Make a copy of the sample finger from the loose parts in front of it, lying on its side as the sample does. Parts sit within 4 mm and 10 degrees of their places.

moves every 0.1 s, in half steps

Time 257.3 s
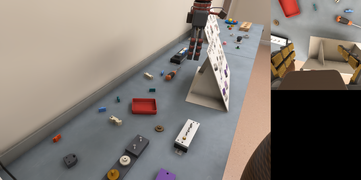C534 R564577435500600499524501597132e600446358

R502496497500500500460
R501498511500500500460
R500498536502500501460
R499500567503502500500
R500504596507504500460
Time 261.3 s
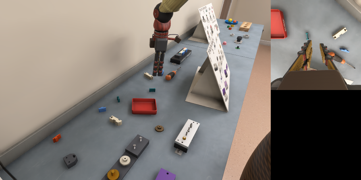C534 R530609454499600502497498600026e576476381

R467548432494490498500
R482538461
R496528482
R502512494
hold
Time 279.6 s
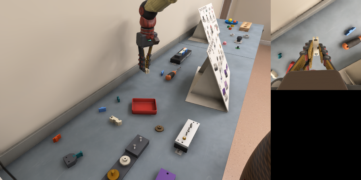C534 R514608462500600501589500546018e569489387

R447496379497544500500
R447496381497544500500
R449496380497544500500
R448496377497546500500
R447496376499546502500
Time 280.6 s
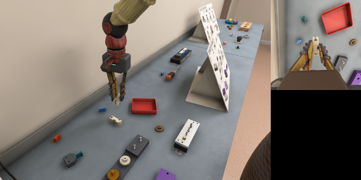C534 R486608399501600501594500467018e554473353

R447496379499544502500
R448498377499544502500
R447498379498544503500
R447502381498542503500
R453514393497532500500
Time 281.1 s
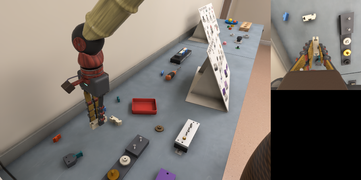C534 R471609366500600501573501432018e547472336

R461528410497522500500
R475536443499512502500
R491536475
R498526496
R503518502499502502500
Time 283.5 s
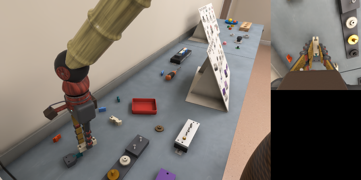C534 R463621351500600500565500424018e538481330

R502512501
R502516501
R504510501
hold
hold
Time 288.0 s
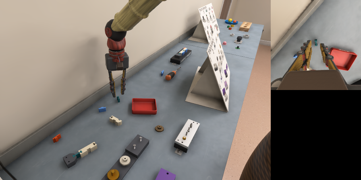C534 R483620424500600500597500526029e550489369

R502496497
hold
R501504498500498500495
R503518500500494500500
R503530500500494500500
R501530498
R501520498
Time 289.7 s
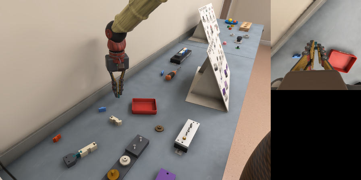C534 R483620424499600500595501530009e550489369

R502488497
hold
hold
R502476497
R502454494500502500500
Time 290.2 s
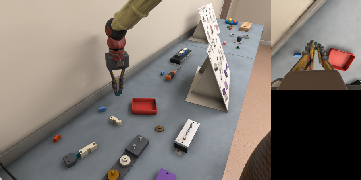C534 R483618424500600500595500530009e550488368

R499442474500506500500
R497448448500514500500
R487466415500534500500
R478488390498552499500
R474500379498560499500
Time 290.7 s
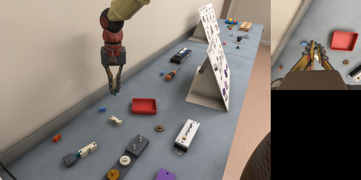C534 R480608407500600501600500505009e551477357

R473498381497562500500
R475496382499564502500
R476494381499564502500
R477498379497564500500
R476506383497562500500
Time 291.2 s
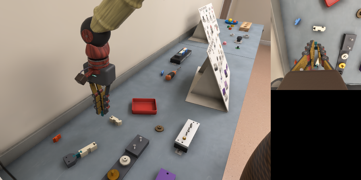C534 R474608378500600501588501453009e548471341

R477520399497552500500
R483532421499540502500
R493536454499524502500
R499532482
R502524497499502502500
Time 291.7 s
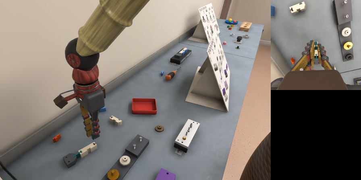C534 R469616356500600501565500424009e543475333

R503516502
R502506501
hold
Re484506505
hold
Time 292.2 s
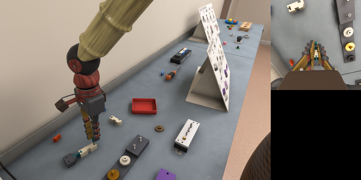C534 R469619356500600500565501424009e541476333

hold
R502504501
R504512501
R504512501
R502504501
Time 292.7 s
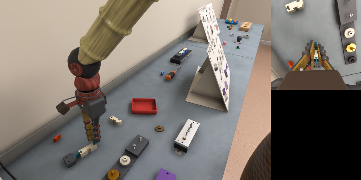C534 R469621357500600500565500424009e540477333

hold
hold
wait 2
R504498501
hold
R503498502
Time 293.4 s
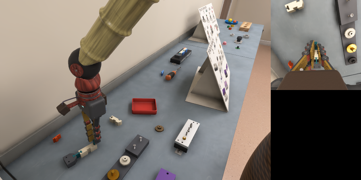C534 R469622357500600500565500424009e540477334

hold
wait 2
R503504500
R503512500
R503510500
hold
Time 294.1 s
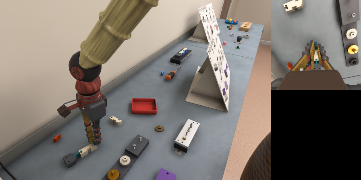C534 R469624357500600500565500424009e540479334

hold
hold
R502500501
R502504501498500499510
R502504501498500499506
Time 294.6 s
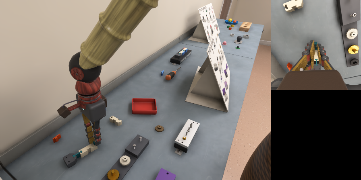C534 R469625357500600500565500424009e539480334

hold
hold
hold
hold
R503494500
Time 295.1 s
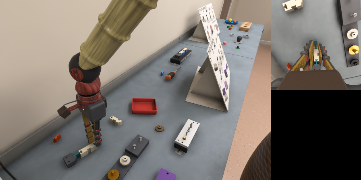C534 R469625357500600500565500424015e539480334

R503486500
R503476500
R508480493
R514494488
R512508491
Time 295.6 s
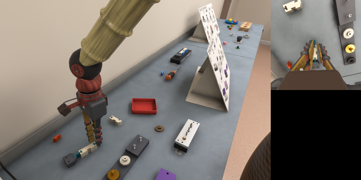C534 R470622356500600500565500424015e541477333

R502512497
R500514500
R502510501
hold
R504502501
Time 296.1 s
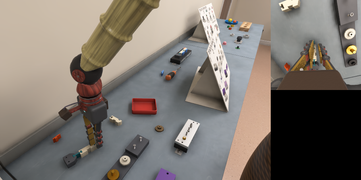C534 R470625355500600500565500424015e540479333

hold
hold
R506480505500498500522
R509460512500492500500
R512454527500466500500
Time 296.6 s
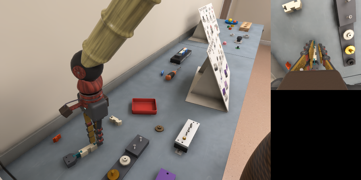C534 R471622356500600500567500426015e541476333

R520464543500436500500
R521476551500416500500
R520484553500406500500
R521492551501404498500
R522496550503404500500
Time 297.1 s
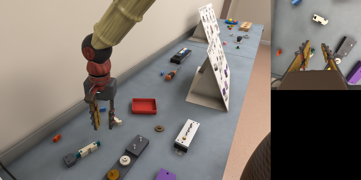C534 R475616368500600499599500484036e546473340

R522496550502402501500
R522498550501402498500
R521500551501406498500
R519504547501416498500
R518510542502440501500
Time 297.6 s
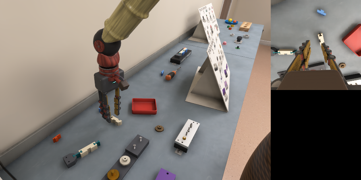C534 R481617383500600499568500573036e548475347

R516516535502466501500
R510510520
R504500505501496498500
hold
hold
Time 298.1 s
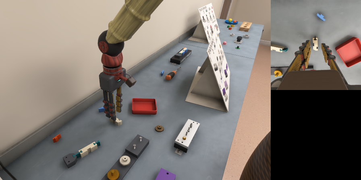C534 R483619388500600500556500583036e549477350

hold
hold
hold
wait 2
R504508495500502500496
R505520494
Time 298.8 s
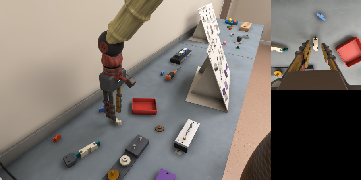C534 R483620388500600500556500583036e548477350

R505526494500502500500
R504524498
R503520500
R501516498500500503468
R501508498
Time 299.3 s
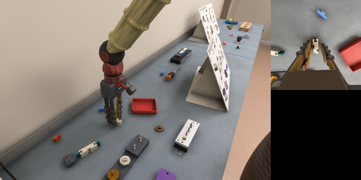C534 R483627387500600500557500582029e546481351

R504504498
hold
hold
R501486498
R501472498
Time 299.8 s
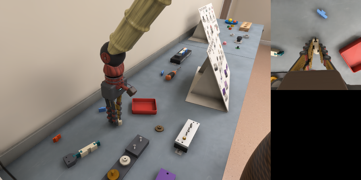C534 R483627387500600500557500582018e546481351

R501456498
R502454497
R501468498
hold
hold
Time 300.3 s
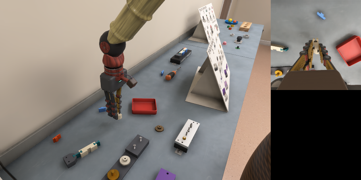C534 R483619387499600500557500582018e549476350

hold
hold
R500480487500496500500
R494466475500486500500
R485466453501462498500
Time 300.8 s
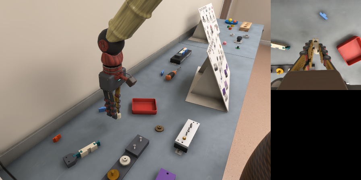C534 R482616385499600500553500585018e550474348

R478478433501436498500
R473488421500420500500
R471494417500414500500
R471496417500412500500
R472498418500412500500
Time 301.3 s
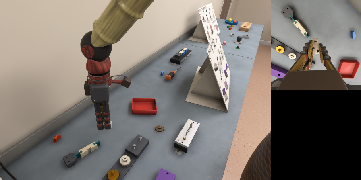C534 R475614364500600501483499598018e546472337

R474504425499420502500
R479508436499434502500
R484512455499458502500
R489514471499480502500
R498516486498492499500
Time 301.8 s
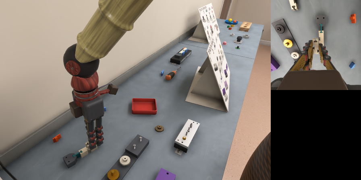C534 R469617349500600500436499577018e542474329

R502516497
R503508500499500502500
hold
hold
R503496502
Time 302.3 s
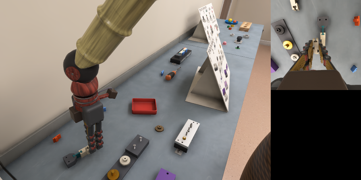C534 R469620348500600500435500576018e541475329

hold
hold
hold
R502498504
hold
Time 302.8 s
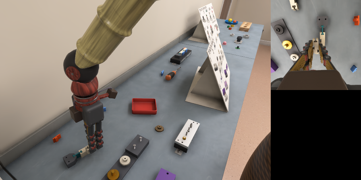C534 R469620349500600500435500576018e541476329

hold
hold
R507496510
R511498521
R515498527
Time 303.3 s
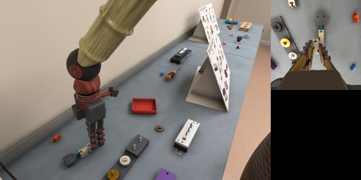C534 R470620352500600500435500576018e542476331

R515498527
R514498528
R514498528
R513500525
R513500523
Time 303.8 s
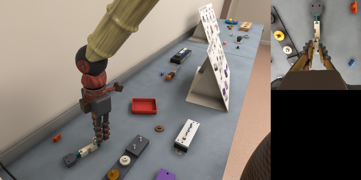C534 R473621359500600500435500576018e543475335

R513498520
R509498517
R506498512
R505500506
R503502502
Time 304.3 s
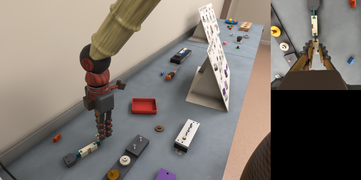C534 R475621362500600500435500576018e544476337

R504506501
R503510500
R502514501
R502510501
hold
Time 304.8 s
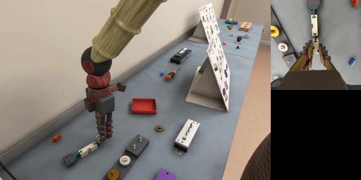C534 R475623362499600499435500576018e543477337

hold
R503500500
R502490497
R499484484
R500480467
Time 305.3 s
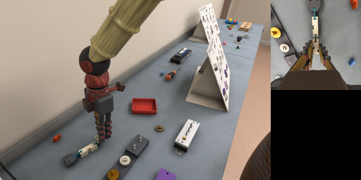C534 R474622360500600500435500576018e543476336

R500484447
R498490438
R498494450
R498496470
R499496489
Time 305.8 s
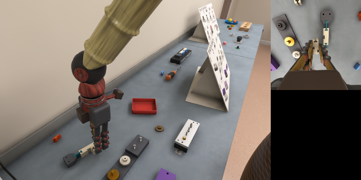C534 R473620348500600500435500576018e543474329

hold
R503496502
hold
hold
hold
R501498511
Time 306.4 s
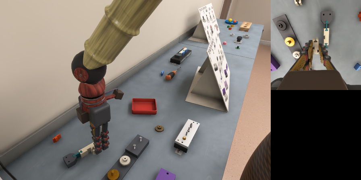C534 R474620348500600500435500576018e543474329

R504498521
R505498526
R505498529
R505498529
R506498528
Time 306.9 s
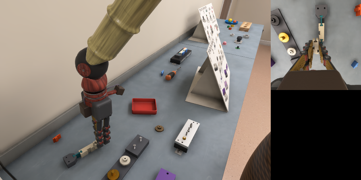C534 R474621354500600500435500576018e544475333

R506498525
R505498524
R503498522
R504498518
R504498511
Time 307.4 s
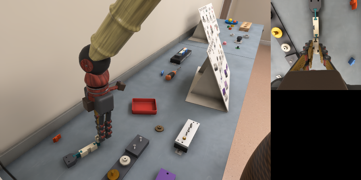C534 R475621361500600500435500576018e544476336

R502498507
R502500504
R503504502
R503512500
R503516500
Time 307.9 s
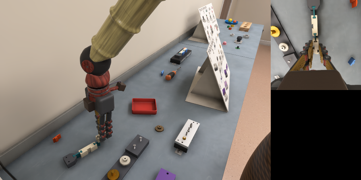C534 R475623362500600500435500576018e543477337

R503510500
hold
hold
hold
hold
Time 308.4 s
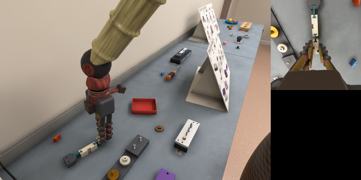C534 R475625362500600500435500576018e543478337

hold
R501496498
hold
hold
hold
R503504500
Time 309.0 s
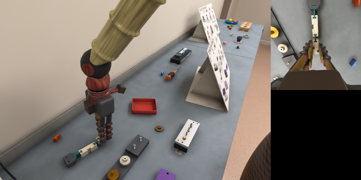C534 R475625362500600500435500576018e543478337

R503512500
R503516500
R502512501500500500511
R502504501
hold
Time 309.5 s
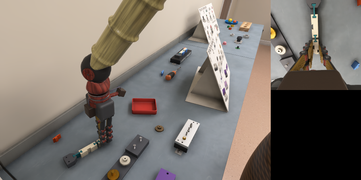C534 R475628362500600500435500576018e541480337

hold
hold
hold
hold
hold
R503478500
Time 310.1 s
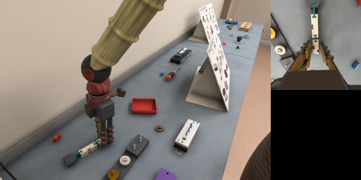C534 R475628362500600500435500576029e541480338

R503458500
R504438505
R512432517
R531440552500496500500
R549456588500492500500
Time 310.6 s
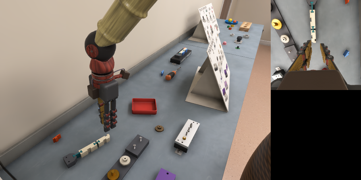C534 R479613370499600500434499575029e548471338

R560476606498490499500
R560488612501486498500
R562496613501484498500
R563498612501484498500
R563498612503486500500
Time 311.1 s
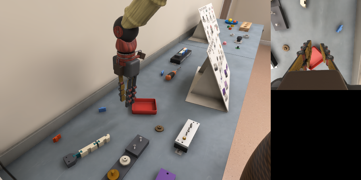C534 R494611397500600499425500566029e557470353

R561496610503486500500
R561496610503484500500
R561498610501484498500
R562498610501486498500
R562496610503486500500
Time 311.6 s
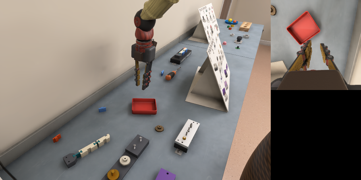C534 R512611431500600499416501554029e566474370

R561496608503484500500
R561496608503484500500
R563498609503484500500
R562496610503486500500
R563496609503486500500
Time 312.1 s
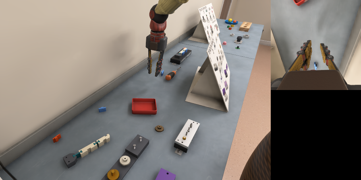C534 R528611462500600499409500541029e574483385

R561496608503484500500
R560502606503486500500
R558508602503490500500
R548520582503494500500
R535530560503496500500
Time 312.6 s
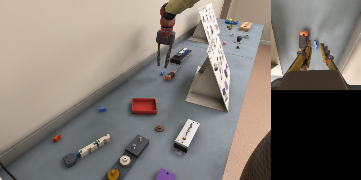C534 R543615489500600499405500532029e582499401

R518530529
R505522506
R499510494
hold
hold
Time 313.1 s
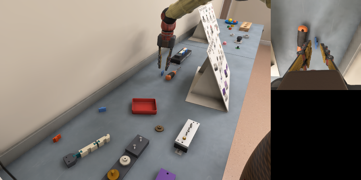C534 R544620492500600500405500531029e582505403

hold
hold
R501496498
R501504498500500500496
R500518500
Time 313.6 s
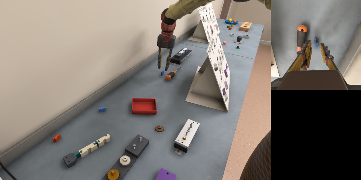C534 R544621492500600500405500531029e582506404

R500528500500498500500
R500526500
R502518497
R502504497
hold
